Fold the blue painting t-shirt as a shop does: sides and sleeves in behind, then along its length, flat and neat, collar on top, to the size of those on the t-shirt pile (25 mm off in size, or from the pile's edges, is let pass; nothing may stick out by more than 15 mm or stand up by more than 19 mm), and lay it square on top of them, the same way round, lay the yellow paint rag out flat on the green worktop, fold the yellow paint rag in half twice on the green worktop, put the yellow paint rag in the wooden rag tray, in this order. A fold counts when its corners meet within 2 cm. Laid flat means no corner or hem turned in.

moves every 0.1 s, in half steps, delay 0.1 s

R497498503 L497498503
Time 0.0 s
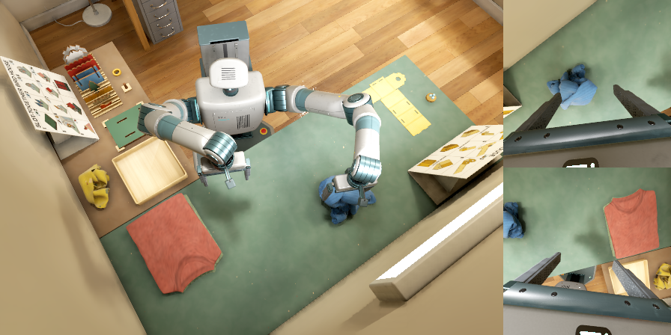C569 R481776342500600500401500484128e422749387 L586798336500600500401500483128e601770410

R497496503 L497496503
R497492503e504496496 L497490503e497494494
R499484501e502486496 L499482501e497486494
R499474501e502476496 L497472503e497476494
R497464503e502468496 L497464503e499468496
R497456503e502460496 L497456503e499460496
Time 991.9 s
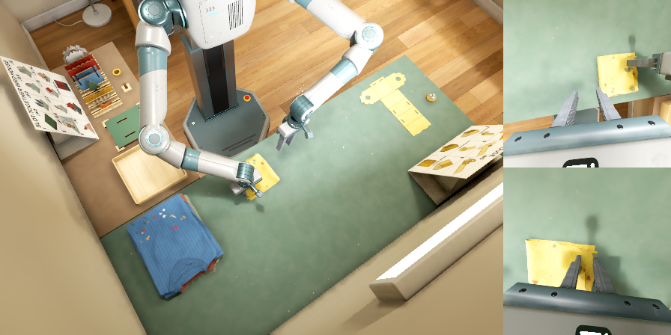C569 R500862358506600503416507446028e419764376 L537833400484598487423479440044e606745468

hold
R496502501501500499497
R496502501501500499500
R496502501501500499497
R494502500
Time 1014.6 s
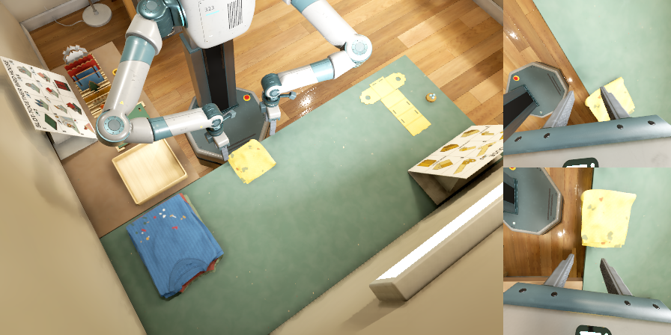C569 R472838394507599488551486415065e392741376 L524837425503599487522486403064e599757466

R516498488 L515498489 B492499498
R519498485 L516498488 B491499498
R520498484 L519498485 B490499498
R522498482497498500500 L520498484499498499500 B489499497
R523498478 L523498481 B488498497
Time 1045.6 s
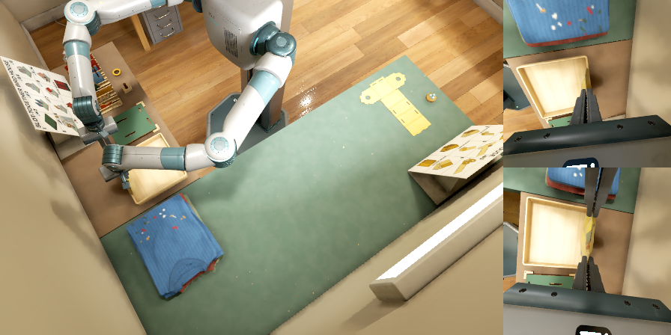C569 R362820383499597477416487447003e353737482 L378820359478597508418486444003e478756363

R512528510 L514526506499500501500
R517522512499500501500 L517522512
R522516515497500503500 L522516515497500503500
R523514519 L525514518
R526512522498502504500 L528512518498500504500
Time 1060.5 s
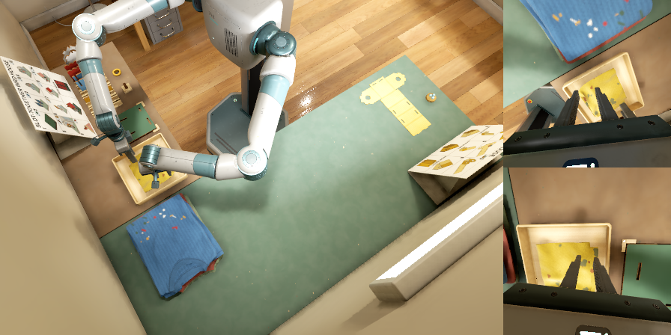C569 R372852393506599486462516591030e354750480 L413831367490599512403493477040e504759353

R494510497499514501500
R494510497499514501500
R496510498499514501500
R496510498499512499500
R497508500499510499500e504506493
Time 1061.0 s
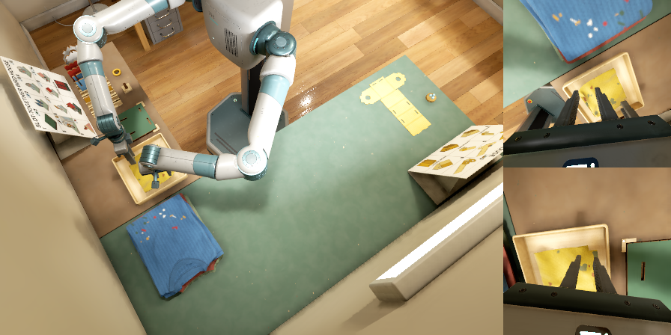C569 R370854392505599484470516594030e354751479 L413831367490599512403493477040e504759353

R497506500499508499500
R497504500499508501500
R499504501499508501500
hold
R500502503500504500500
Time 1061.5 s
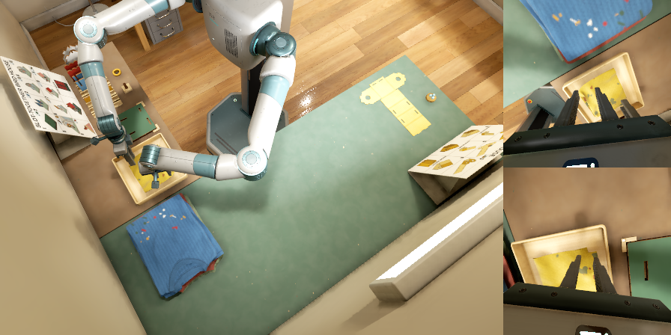C569 R370856392504599483476517596030e355751479 L413831367490599512403493477040e504759353

R499502501500504500500
hold
hold
hold
R501504501497500500500
R503508503496500498500
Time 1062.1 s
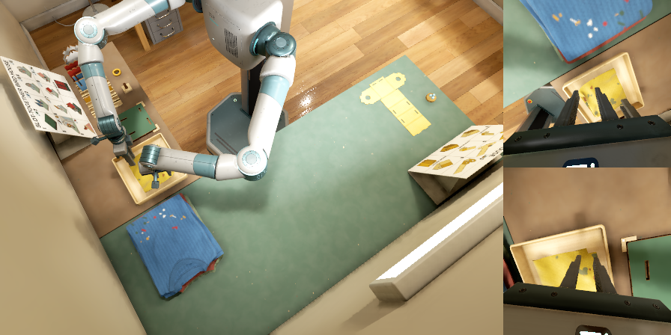C569 R370857392504598483478517596030e355751478 L413831367490599512403493477040e504759353

R501512504494500497500
R501512504494500497500
R500510503
R500508503497500500500
R500506503
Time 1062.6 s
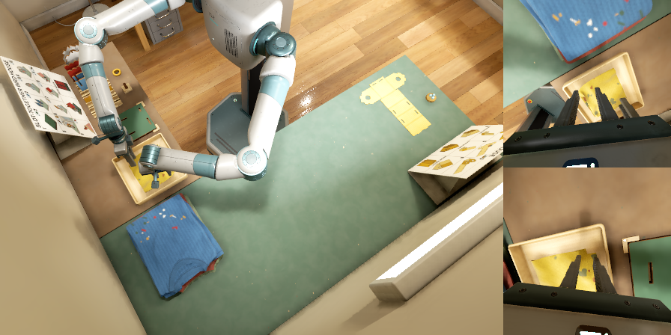C569 R370860392505598480478521595030e354754480 L413831367490599512403493477040e504759353

R501506501
hold
R501504499
R500504497
R500504494
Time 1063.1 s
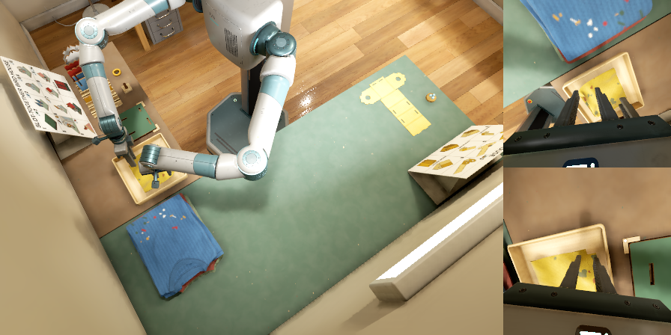C569 R370860391505598480478521595030e354754480 L413831367490599512403493477040e504759353

R500504494
R502502493
R502502493
R503502494
R504504496
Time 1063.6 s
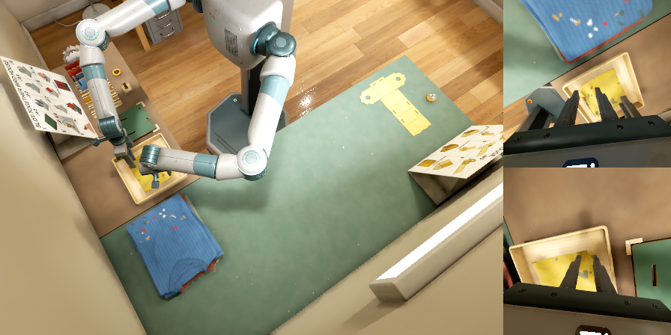C569 R369860390505598480478520595030e355755479 L413831367490599512403493477040e504759353

hold
R503504500
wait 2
R501502499
hold
R502502496
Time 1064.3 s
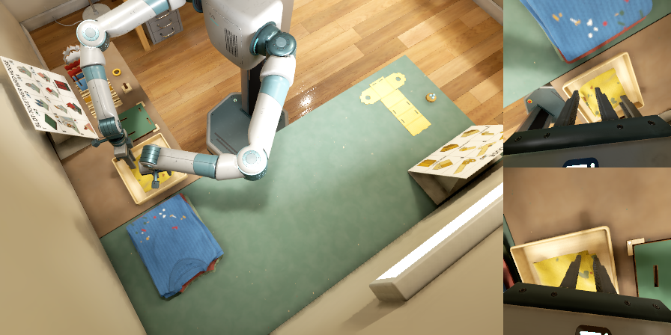C569 R370860389505598480478521595030e355755478 L413831367490599512403493477040e504759353

R502502496
R502502496
R499502496
R499504499504500502500
R500504500508500503500
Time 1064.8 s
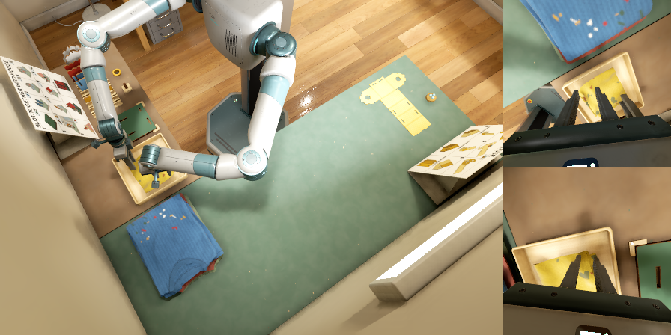C569 R369860388505598481478520595030e356756477 L413831367490599512403493477040e504759353

R501506501514500503500
R501506501514500503500
R503506503515500505500
R501506504514500503497
hold
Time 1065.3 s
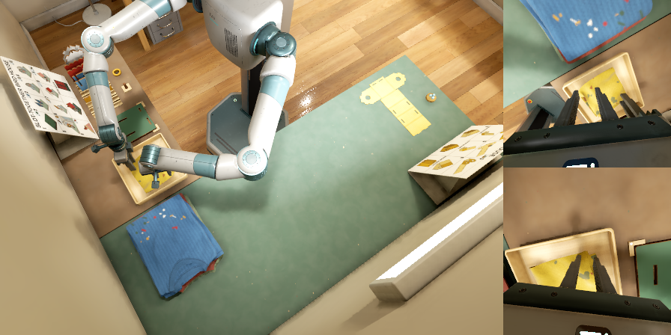C569 R369861388502600491477509597027e361757471 L413831367490599512403493477040e504759353

R503504506504500502497
hold
R501502507497500500497
hold
R500502506497500500497
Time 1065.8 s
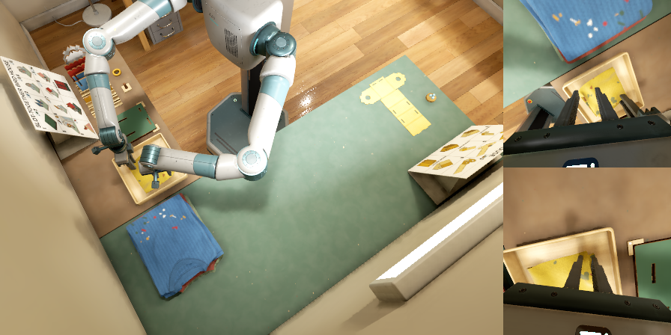C569 R369861388502600492477508597021e361757470 L413831367490599512403493477040e504759353

R501502507497500500490
R501502507
R501502507499500499506
R501502507499500499504
R500502508
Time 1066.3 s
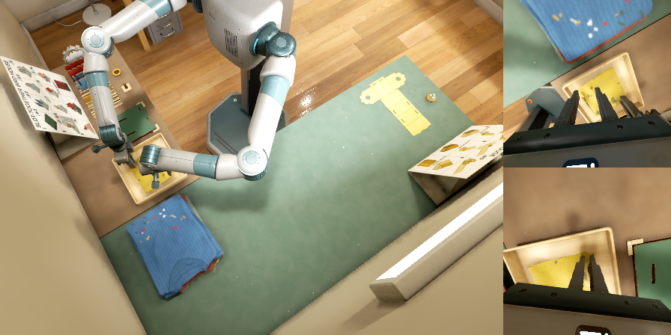C569 R369861389502600491477510597016e360756472 L413831367490599512403493477040e504759353

hold
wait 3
R500500506
R500496506
R498492504e504494496
R499486501
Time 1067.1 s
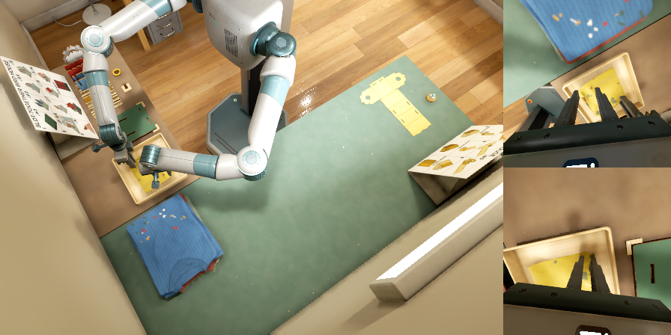C569 R369861389503599490477510597016e359756473 L413831367490599512403493477040e504759353

R500478500
R503474503
R503468503
R501466504499500501514
R499462501499498501500
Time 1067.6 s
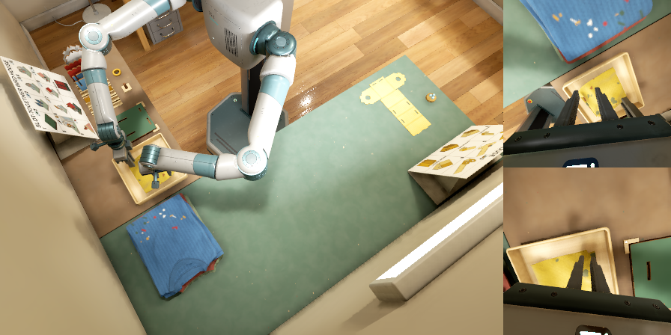C569 R369855389502599490478510597030e359752473 L413831367490599512403493477040e504759353

R496460501500496500514
R493460501500494500500
R491460503500492500513
R491458503500492500500
R494458503500492500514
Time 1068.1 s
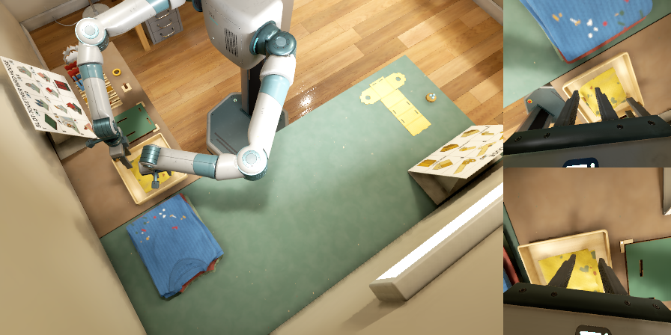C569 R368848389502599490474510596057e357747475 L413831367490599512403493477040e504759353

R494458503500494500500
R494460503500494500500e501482499
R496470501
hold
hold
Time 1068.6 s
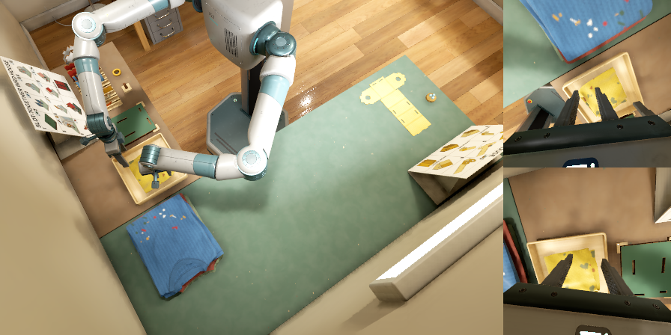C569 R367840389503599490470510595071e357743476 L413831367490599512403493477040e504759353

hold
hold
R503510503497496497490
R506524503494492497480
R506536503493490498500
R507538502493490498489
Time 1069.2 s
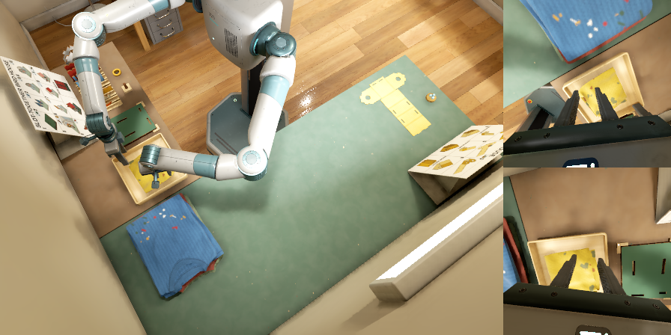C569 R367843389504599489467512594051e356746477 L413831367490599512403493477040e504759353

R508540500493490498500
R508540500492490497490
R508540500492490497500
R506540500493490498500e501534501
R506534500494494497500
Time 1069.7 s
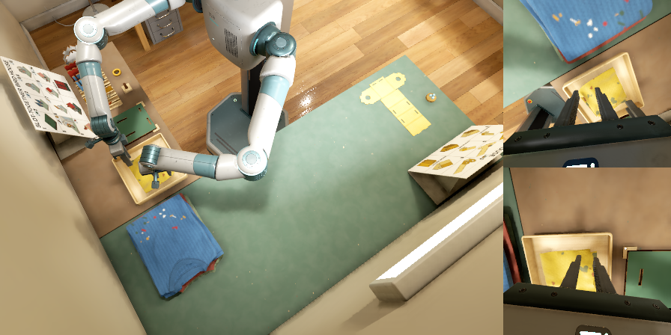C569 R368852389507598484460518590030e355753478 L413831367490599512403493477040e504759353

R504530502496496498500
R501526501
R501522501497500500500
R501516501
R501512501
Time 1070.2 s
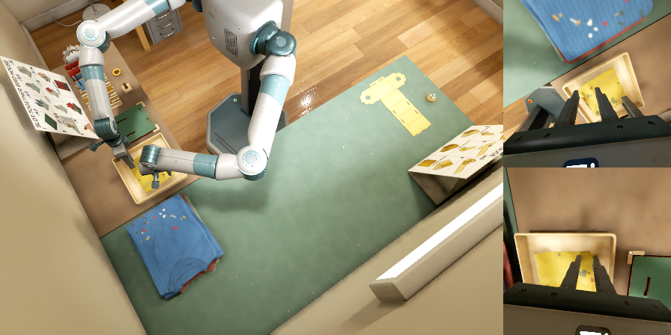C569 R369858388509598482459520589030e355757478 L413831367490599512403493477040e504759353

R500508503
R501508501
hold
R501502499
R503502497
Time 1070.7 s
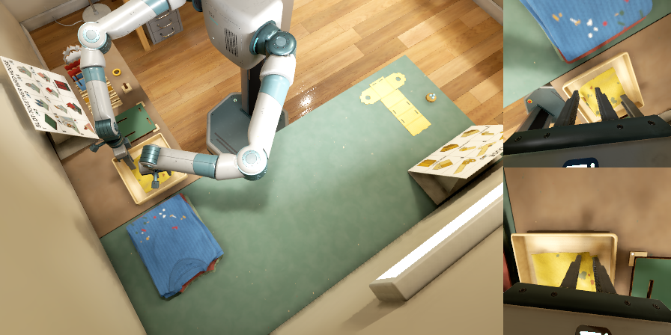C569 R369860388508598481459520589030e356758478 L413831367490599512403493477040e504759353

R504502496
R504502496
R504502496
R504502496
R506502495
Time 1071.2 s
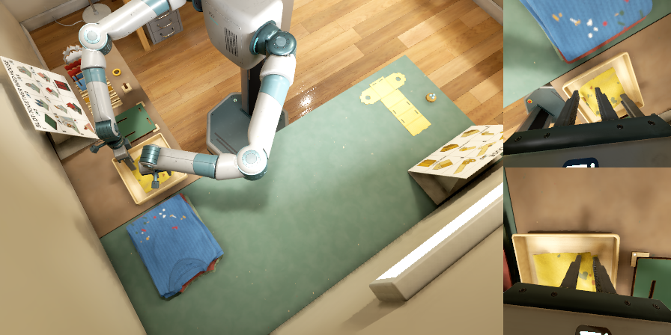C569 R369860387508598482459520589030e356758477 L413831367490599512403493477040e504759353

R506502495
R506502495
hold
hold
hold
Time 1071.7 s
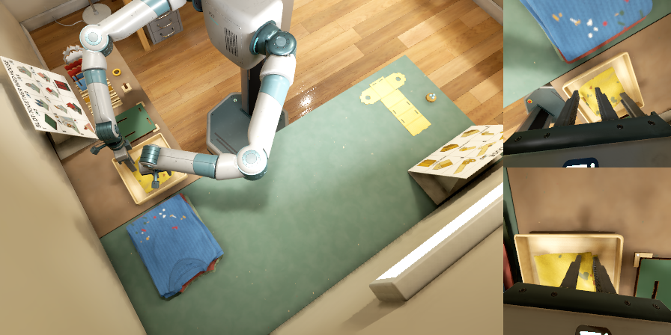C569 R370860386508598482459520589030e357759476 L413831367490599512403493477040e504759353

hold
R501502501504500502500
R501504501508500503500
R501506501513500505500
R501506501514500506500
R500506503515500508500
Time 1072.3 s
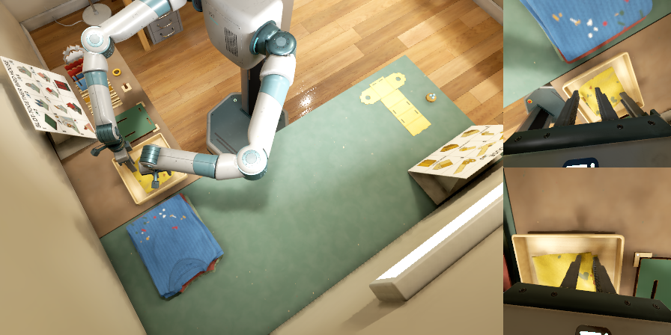C569 R370860385507599487458515590030e360759472 L413831367490599512403493477040e504759353

R500506503512500508497
R501504504508500506500e524502473
R500504506503500503497
R498502507
R498502507500500500497
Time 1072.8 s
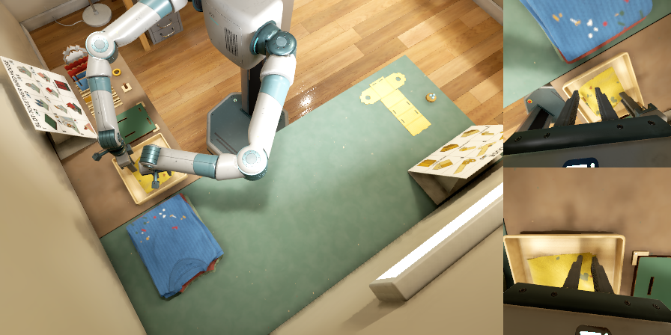C569 R370861386503600494458507590024e364758468 L413831367490599512403493477040e504758353

R498502507499500499500
hold
R498502507
R498502507500500500497
hold
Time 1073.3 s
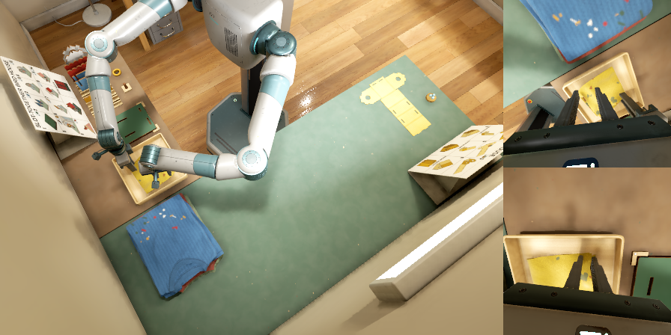C569 R370861386503600493458508590018e363758469 L413831367490599512403493477040e504759353

R500502508497500500497
hold
R500502508
hold
hold
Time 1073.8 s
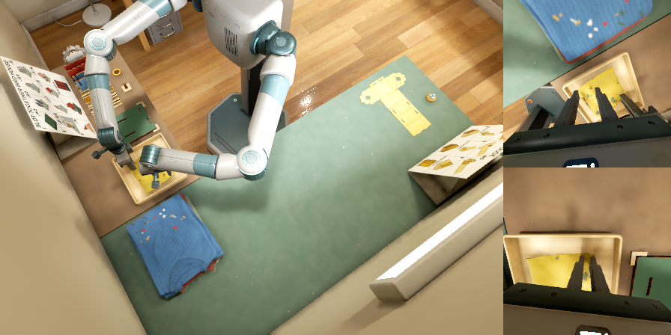C569 R369861387504600492458509590015e362758470 L413831367490599512403493477040e504758353

hold
R500500506500500500504
R500498506
R500496506
R500492503500500500497
R501490501
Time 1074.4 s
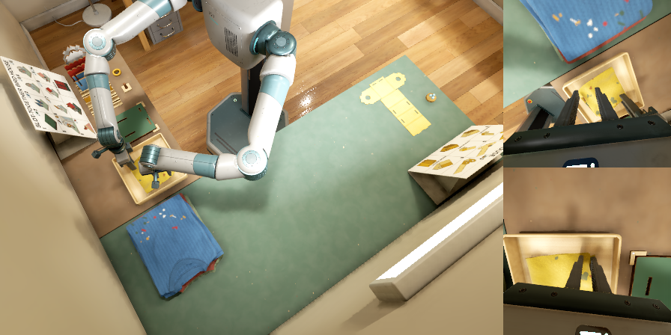C569 R369861387504600492458509590018e361757470 L413831367490599512403493477040e504759353

R501488501500500500503
R500482503
R498474504500500500503
R497468506
R498466504500500500512
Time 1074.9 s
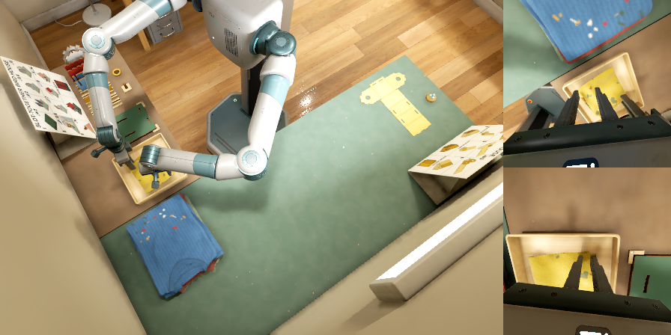C569 R369857387504600492458509590022e361755471 L413831367490599512403493477040e504758353

R500464503
R500462503500500500512
R499458501e500476500
R497456503500500500512
R496456504
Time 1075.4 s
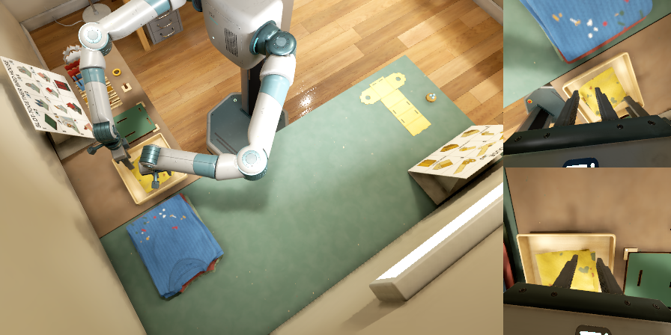C569 R369850387503600492458509590058e359749472 L413831367490599512403493477040e504758353

R497458506500500500512
R494458503
R496462501
R499474501
hold
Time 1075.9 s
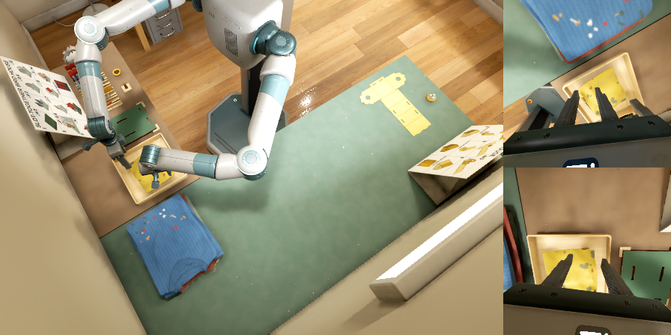C569 R368841387503600492458509590070e358745473 L413831367490599512403493477040e504758353

hold
hold
R503510503497496497495
R504522504494490497490
R505534506493486496500
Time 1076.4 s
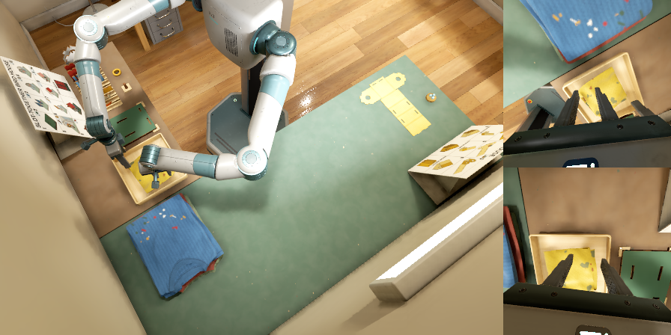C569 R368842387505599491456510589060e358746474 L413831367490599512403493477040e504758353

R504536504492486497495e494530508
R504538504493486496500
R505536506493486496495
R505536506493486496500
R504538504492486497500
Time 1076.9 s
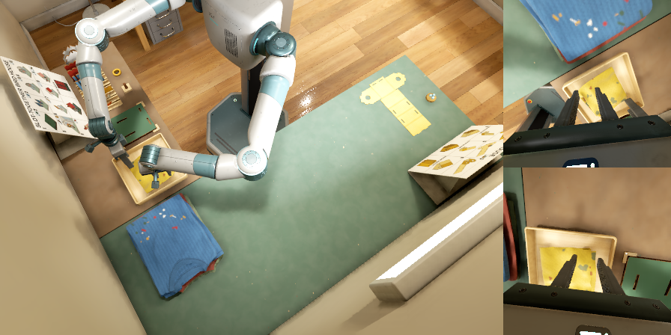C569 R369850388509599487447516583050e356752476 L413831367490599512403493477040e504759353

R503534503494490497500
R501528501
R501526501
R503524500
R501518501
